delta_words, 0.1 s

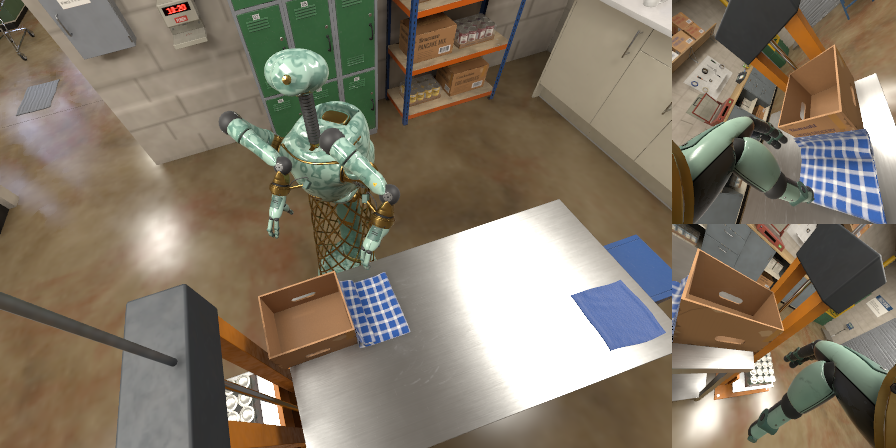R -272 863 588, 0 100 0, -47 0 -89, 81, tips 13 -10 103, 18 89 104, 3 90 105. L 12 855 451, 3 100 -4, 51 2 86, 64, tips 13 -1 105, 18 -76 106, 4 -78 105. Camera 1122, -9 83 55, 99 11 0

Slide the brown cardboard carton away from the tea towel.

R right 0 tipaway 0 L left 12 down 5 near 5 tipnear 4 cw 5 tipright 3 close 21t500488500i500511500m500512500
